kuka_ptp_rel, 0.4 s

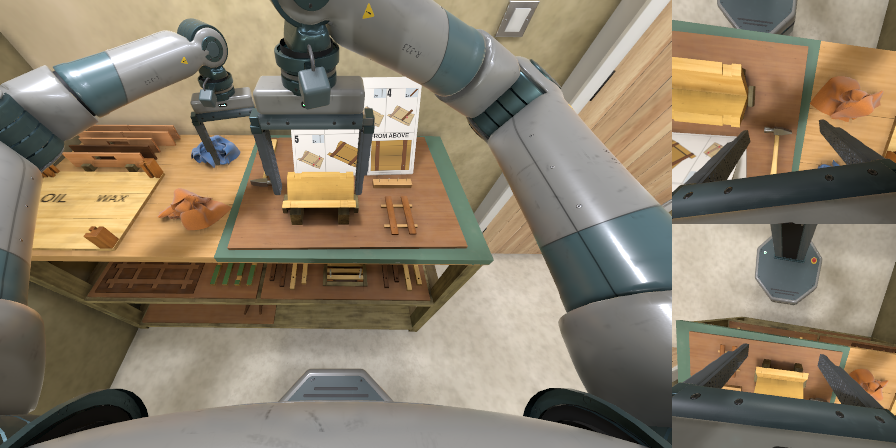R joints 91 7 -62 112 -78 115 -72, 441 32 306, 0 0 -100, 0 100 0, 128. L joints 91 37 -85 82 -90 95 -120, 698 259 177, 0 0 -100, -26 97 0, 128. Torso joints 681. Base. Head 0 52. Camera 132 1 598, 61 0 -79, 0 -100 0

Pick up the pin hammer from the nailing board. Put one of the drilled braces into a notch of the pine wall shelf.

R: PTP_REL {A1 0.43, A2 0.83, A3 -0.92, A4 0.07, A5 0.14, A6 -0.94, A7 2.27}
R: GRIP(125.0)
L: PTP_REL {A1 -0.06, A2 -1.05, A3 -0.08, A4 -2.19, A5 -0.16, A6 -0.12, A7 -1.14}
L: GRIP(120.0)
